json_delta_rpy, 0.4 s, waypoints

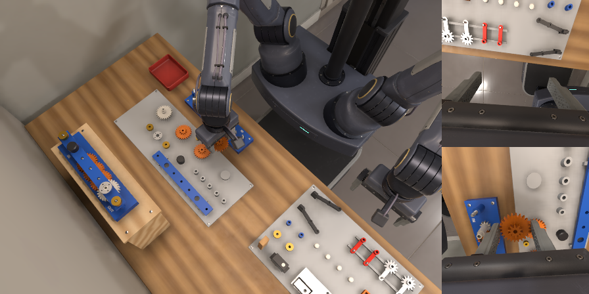R 459 -51 77, -1 0 -100, 100 -4 -1, 50. L 342 355 170, 0 0 -100, 0 -100 0, 110. Base. Camera 723 279 990, -26 -32 -91, -71 70 -4

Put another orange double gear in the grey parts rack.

{"right": {"position": {"x": 37.3, "y": 55.5, "z": -9.6}, "rotation": {"roll": 0.2, "pitch": -0.3, "yaw": 0.0}, "grip": 0.43}, "left": {"position": {"x": -0.1, "y": 0.1, "z": 0.0}}}
